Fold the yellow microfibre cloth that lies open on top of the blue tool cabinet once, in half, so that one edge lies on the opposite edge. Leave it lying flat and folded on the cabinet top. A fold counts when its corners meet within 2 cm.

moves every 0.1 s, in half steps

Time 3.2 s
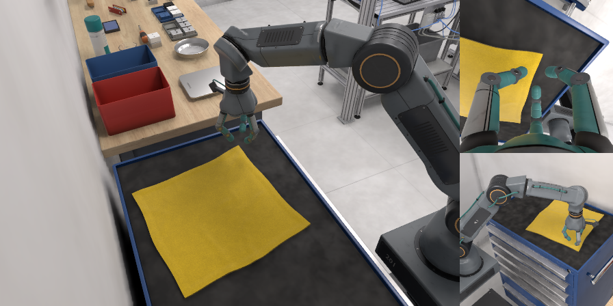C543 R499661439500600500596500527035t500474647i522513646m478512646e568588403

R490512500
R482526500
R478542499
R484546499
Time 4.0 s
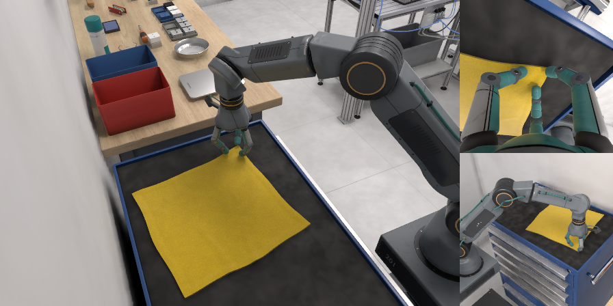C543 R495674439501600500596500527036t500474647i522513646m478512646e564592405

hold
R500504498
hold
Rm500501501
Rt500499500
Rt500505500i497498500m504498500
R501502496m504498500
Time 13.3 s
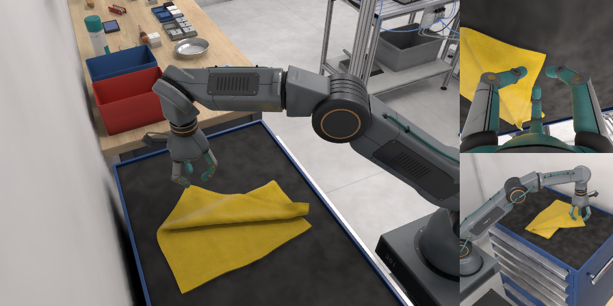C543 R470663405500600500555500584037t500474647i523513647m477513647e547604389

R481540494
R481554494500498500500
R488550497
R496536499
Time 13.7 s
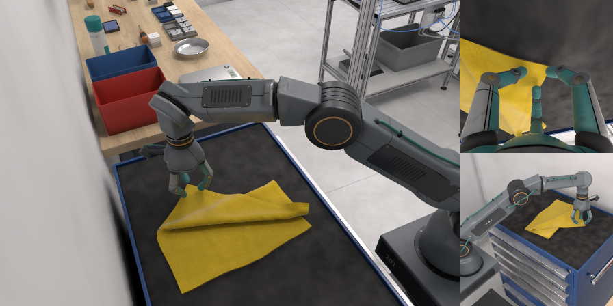C543 R467672404500600500554500584037t500474647i523513647m477513647e545608389

R500526500
hold
R502504500
R502502500
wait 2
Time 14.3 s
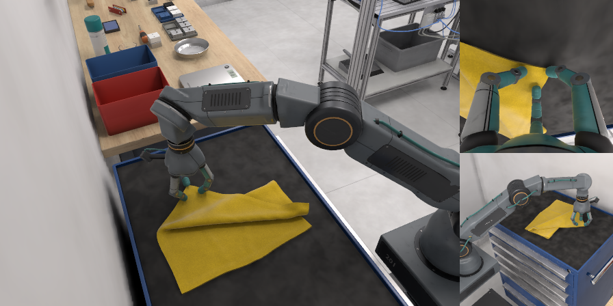C543 R467674404500600500554500584036t500474647i523513647m478513646e544608389

R503502497t500505500i496497500m504498500
R506502493
R506502489t500505500i496497500
R506502489t500505500i495497500m503497500
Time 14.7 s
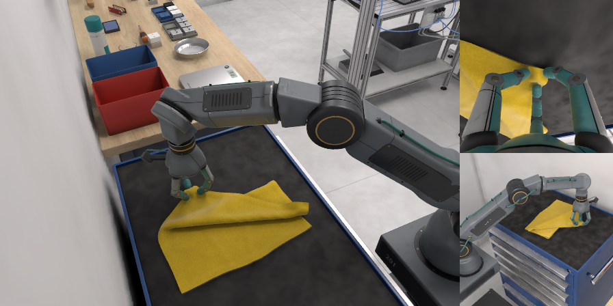C543 R468674403500600500554500584026t500480646i519510647m482511646e545607388

R506500489t500505500i495498500m503497500
R507500487t500504500i495498500
R507500487t500504500i495497500m503498501
R507502487t500504501i496497500m503498501
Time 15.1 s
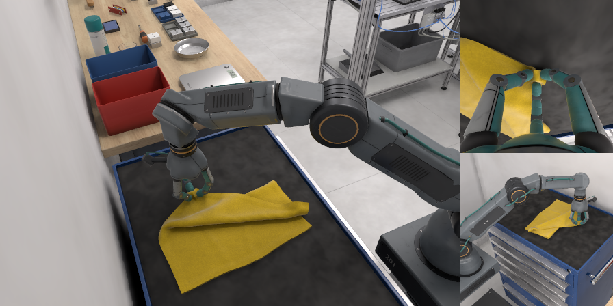C543 R468674401500600500554500584016t500485646i513508647m486509646e546606387

Rt500504501i496497500m503498501
Rt500505500i495497500m504497500
R502502498t500506500i495497500m504497500
Rt500506500i495497500m504497500
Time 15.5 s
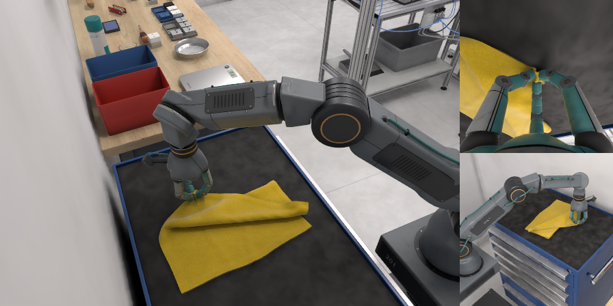C543 R469674400499600500554500584009t500489648i510507648m489507647e546605387

R502500500t500501499i494496499m505496500
R502498500i498498498m506496499
R502484498498506498500t500506497i495496497m504497497
R501464496498510500500t500511496i490494494m508495495
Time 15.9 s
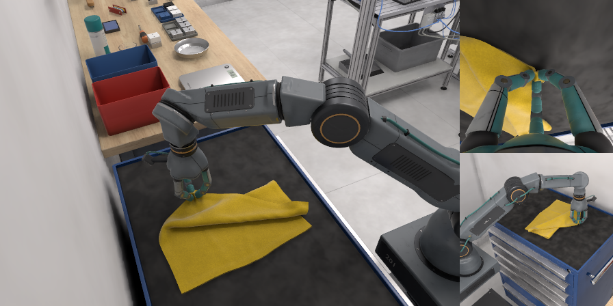C543 R469673400500600500556500583007t500489648i510506648m490506648e546605387

R503438488500518500500t500514494i486492492m511493492
R505420477500524500500t500512495
R505412456500528500500m511492493
R505414438500532500500
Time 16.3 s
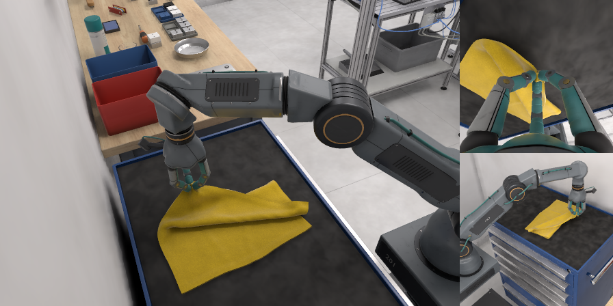C543 R469659395500600500567500574006t500491648i509506648m491507647e547604385

R507424418500534500500
R508440406500534500500
R509462400500532500500
R510480408500528500500
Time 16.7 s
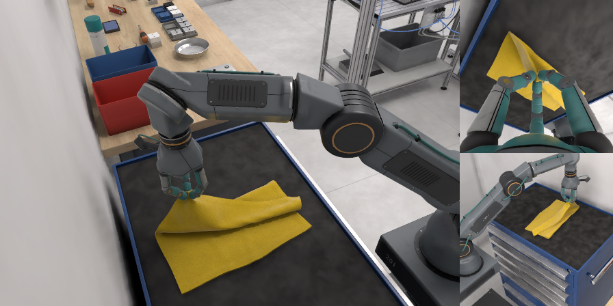C543 R470649378499600500581500559006t500491648i510506648m491507647e548602377

R507492438500520498500
hold
R501500494498502500500
hold
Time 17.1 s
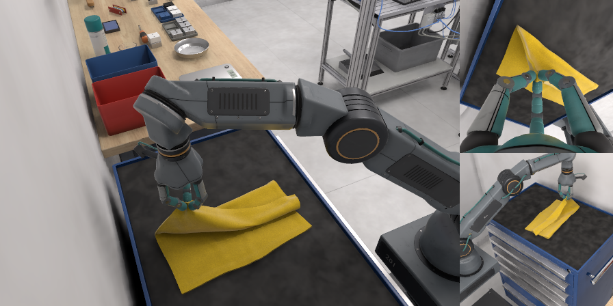C543 R471649372500600500585500553006t500491648i510506648m491507647e548601373

hold
hold
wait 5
R504510474500510500500
R506524446500520500500
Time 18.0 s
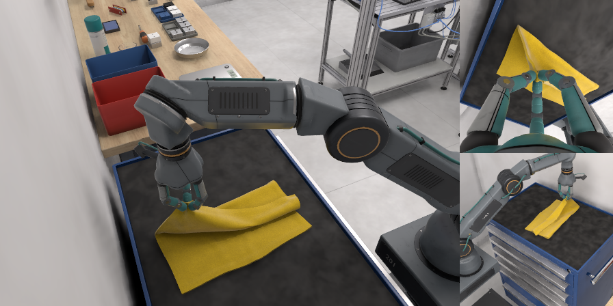C543 R471650372500600500585500552006t500491648i510506648m491507647e549601373

R508548424500530500500
R507566422500536500500
R507576432500536500500
R505574448500532500500
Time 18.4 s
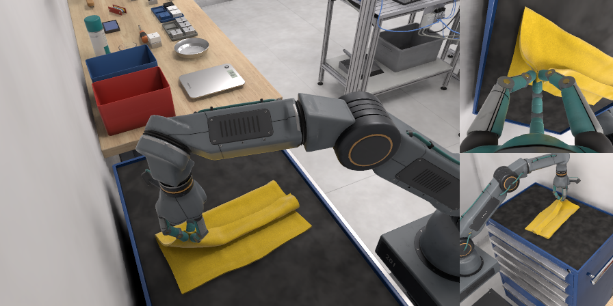C543 R472660358500600500594500534006t500491648i510505648m491507647e550599366

R505562468500524502500
R504548482500518502500
R501526494
R500510498
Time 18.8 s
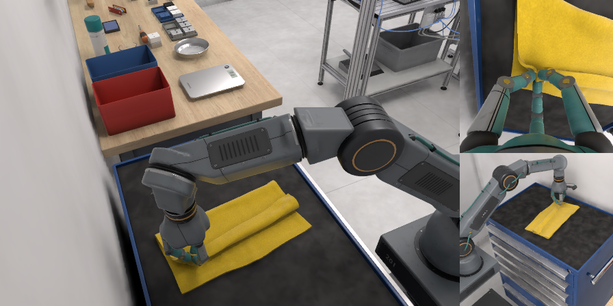C543 R472670354500600500597500522006t500491648i510505648m491507647e550600364

hold
hold
Rt500510495i487493493m509492494
R502496502t500492503i503502501m494501502
R502486502500492500500t500456506i536521505m462520506
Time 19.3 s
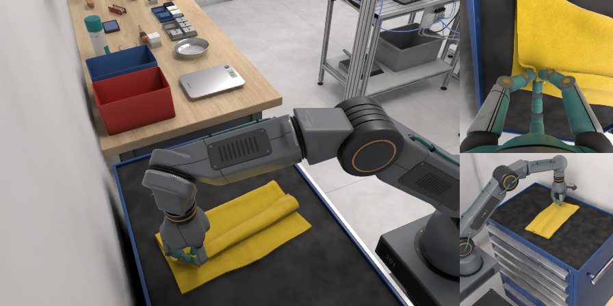C543 R472670354500600500597500522011t500487649i512506649m489508648e550600364

R503474505502484500500t500433501i556533501m446529503
R506456511504476501500t500448498m446530496
R511444525506470499500t500465492i533520492
R523442556508464500500t500484494
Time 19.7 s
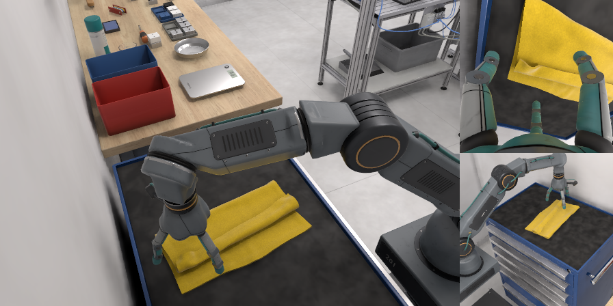C543 R473663357499600503593499537139t500423648i566538649m432539648e552598364

R533450585510460500500
R542468607510456502500t500496499
R545492616510456500500t500499500m499501500
R545516616510456500500t500502500
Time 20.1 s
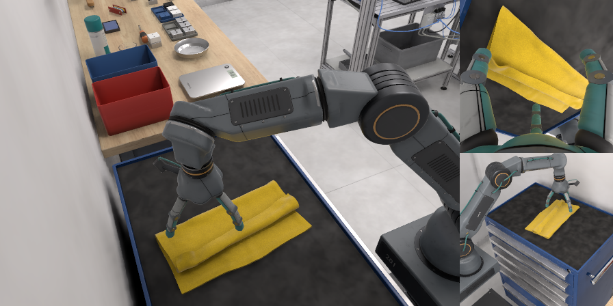C543 R480658376497600508580497561142t500416646i571541646m429541646e559589371

R542534609510456500500t500502500
R535548585510460500500
R529552557508464500500
R521550527508470502500
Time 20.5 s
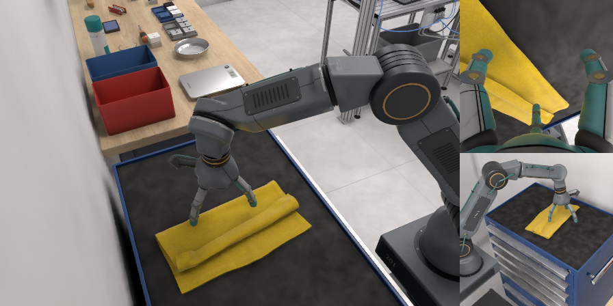C543 R486667390495599512562494578142t500418646i571541646m429541647e565585377

R515538505506474501500
R513522488
R513508478
R517500469
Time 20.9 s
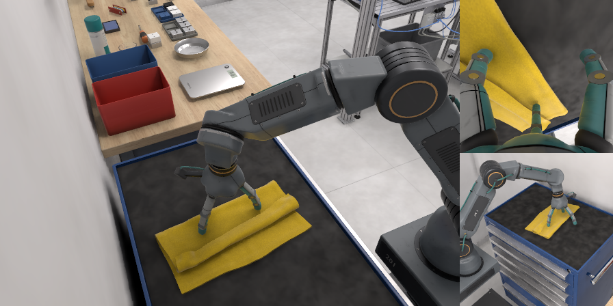C543 R488671388493599514555492583142t500418646i571541646m429541647e567583376

R521496460
R524496456500500500500
R524496456
R522498456
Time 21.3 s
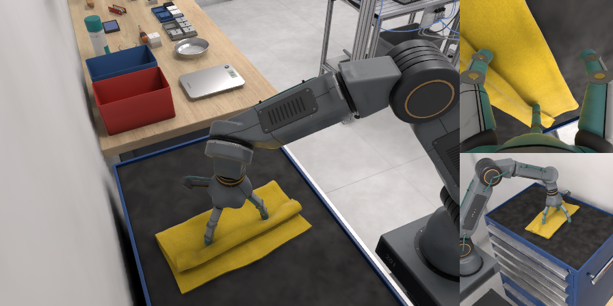C543 R492671380493599514555492583142t500418646i571541646m429541647e570581373

R522496456
R524496456
R524496456
R524496456
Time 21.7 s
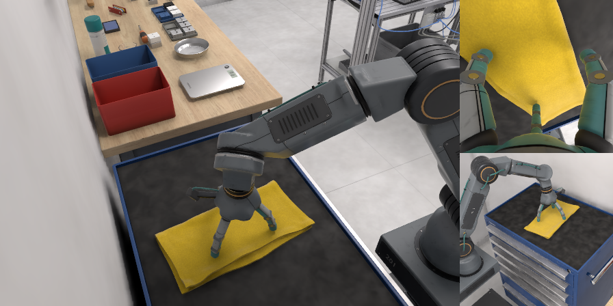C543 R496670372493599514555492583142t500418646i571541646m429541647e573579370

R523494458
R521484461
R517468469
R514446485496500499500
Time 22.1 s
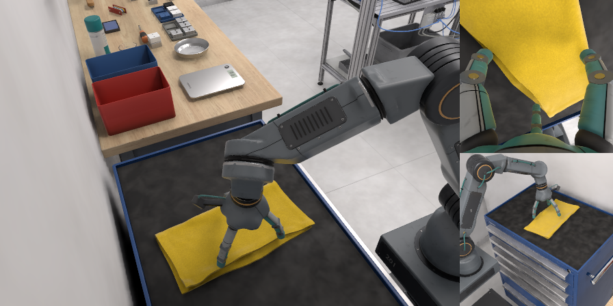C543 R500667366493599514555492583142t500418646i571541646m429541647e577577367

R512426501495500497500
R516408520491500496500
R525396534491500494500
R536396551489500494500
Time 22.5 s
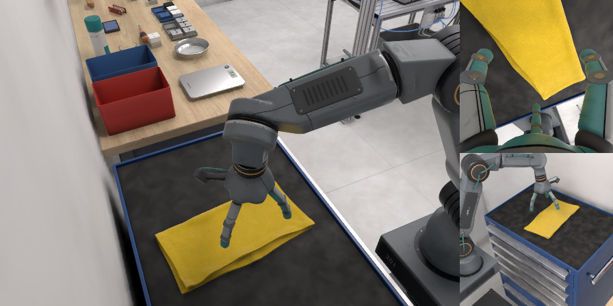C543 R503650369495599509555495584142t500418646i571541646m429541647e582574369

R544404561489500494500
R553420575489500494500
R558438580491500494500
R555460575493500494500
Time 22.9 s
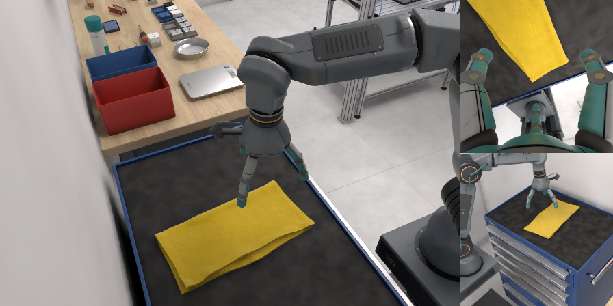C543 R513637382498600502555499584142t500418646i571541646m429541647e591570375

R546478561495502495500
R528492539
R512498519498500498500
R503500505
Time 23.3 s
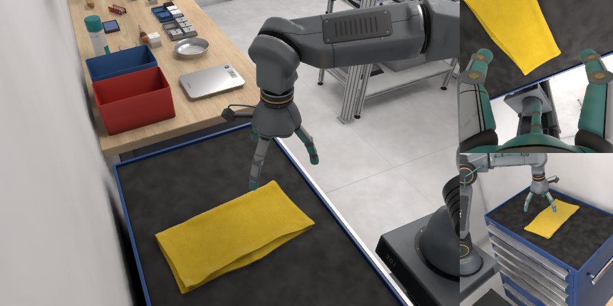C543 R517635389500600500555500584142t500418646i571541646m429541647e595569378

hold
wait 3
R498500500
hold
hold
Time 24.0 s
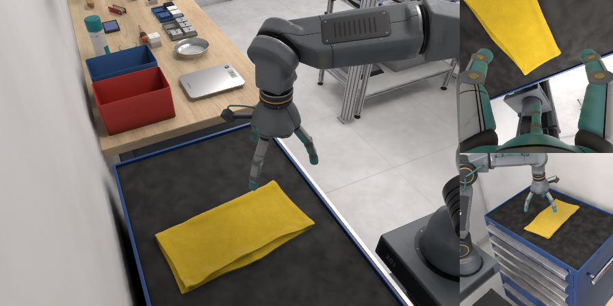C543 R517635388500600500555500584142t500418646i571541646m429541647e595569378

R500498500
hold
hold
hold
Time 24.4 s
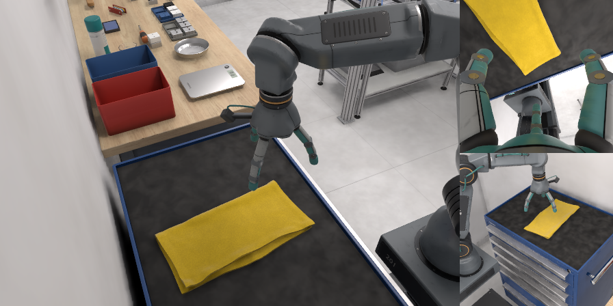C543 R517635388500600500555500584142t500418646i571541646m429541647e595569378

hold
hold
hold
hold
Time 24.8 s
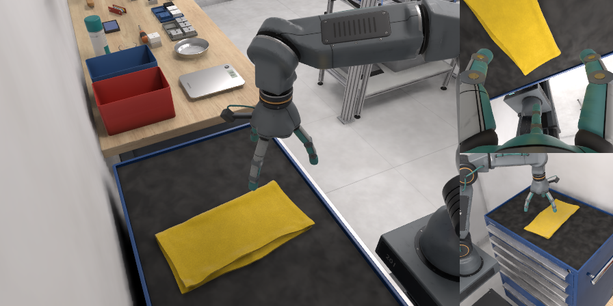C543 R517635388500600500555500584142t500418646i571541646m429541647e595569378

done
